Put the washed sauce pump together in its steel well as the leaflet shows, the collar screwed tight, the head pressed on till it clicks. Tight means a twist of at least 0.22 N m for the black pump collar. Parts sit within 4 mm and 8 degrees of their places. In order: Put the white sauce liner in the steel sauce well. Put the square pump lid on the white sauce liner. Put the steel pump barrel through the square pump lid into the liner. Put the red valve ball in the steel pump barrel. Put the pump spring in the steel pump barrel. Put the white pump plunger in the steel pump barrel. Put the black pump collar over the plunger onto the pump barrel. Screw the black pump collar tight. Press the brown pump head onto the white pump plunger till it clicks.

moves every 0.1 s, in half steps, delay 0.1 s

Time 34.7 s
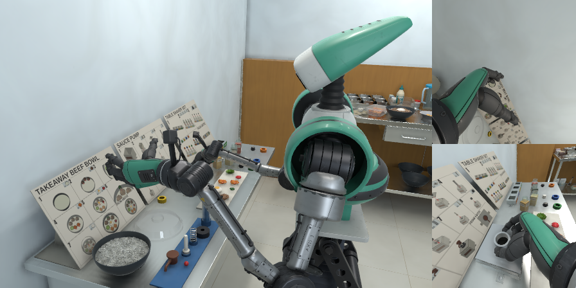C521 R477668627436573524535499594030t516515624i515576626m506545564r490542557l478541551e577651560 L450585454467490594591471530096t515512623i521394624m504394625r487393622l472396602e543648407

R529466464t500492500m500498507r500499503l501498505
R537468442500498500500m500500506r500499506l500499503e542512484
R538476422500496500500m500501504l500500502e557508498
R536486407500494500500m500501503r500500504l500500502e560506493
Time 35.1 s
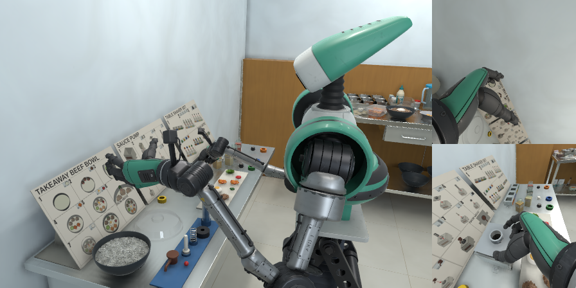C521 R484662616435572524534499594042t516508624i515586626m506543572r490540563l478539556e585653558 L450585454467490594591471529096t515512623i521394624m504394625r487393622l472396602e543648407

R535494400500494500500r500500502e554508474
R534496399500494503500r500500502l501500502e551504479
R532500400500494503500e552500492
R532500400500494500500l500500502e546500486
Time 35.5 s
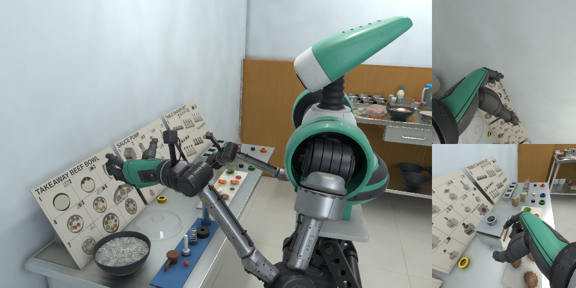C521 R491661595433571521530500595043t516507624i515586626m506544574r490540566l479539558e596653555 L450585454467490594591471529096t515512623i521394624m504394625r487393622l472396602e543648407

R532500400500494500500l500500501e540502473
R532498397500494503500e537500473
R532498397500494503500e532498488
R532498400500494500500e527496498
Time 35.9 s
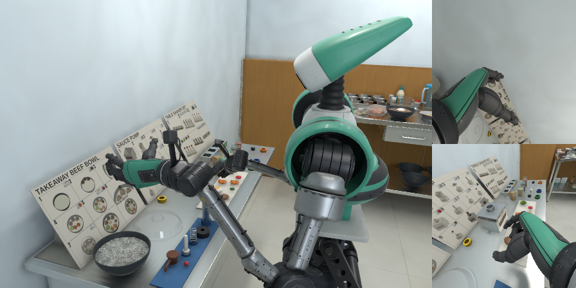C521 R497660574432571519526500597043t516507624i515586626m506544574r490540566l478539559e604653550 L450585454467490594591471529096t515512623i521394624m504394625r487393622l472396602e543648407

R532500400500494500500e522496489
R528504401498494501500e520498474
R519512409498494501500e510500481
R509518423e494502502
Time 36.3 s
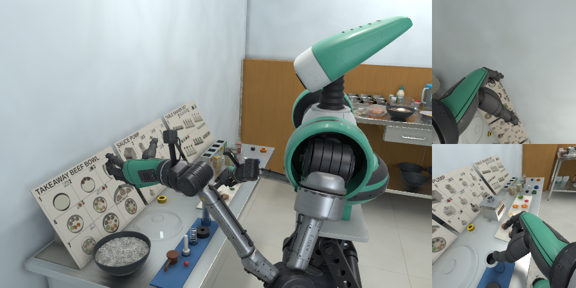C521 R503661555431570516522500597043t516507624i515586626m506544574r490540566l478539559e608653547 L450585454467490594591471530096t515512623i521394624m504394625r487393622l472396602e543648407

R497522454501498502500e485502510
R489524481e488502505
R488516495
hold
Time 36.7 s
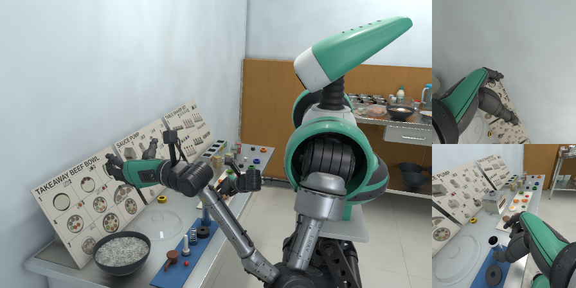C521 R502665548430570516522500598043t516507624i515586626m506544574r490540566l478539559e605653548 L450585454467491594591471530096t515512623i521394624m504394625r487393622l472396602e543648407

R500500500
hold
R498502501t499502500i499498500
R490512504499498498500t499505500i499493500
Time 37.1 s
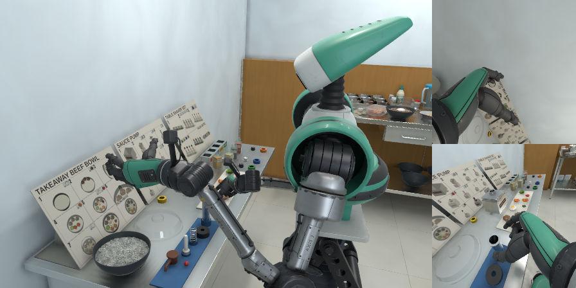C521 R501665548430570516522500598042t515508624i515585626m506544574r490540566l478539559e605653548 L450585454467490594591471530096t515512623i521394624m504394625r487393622l472396602e543648407

R481522506i500491500
R477528507t500504500i500496500
R477530507t500503500i500497500
R478528506t500503500
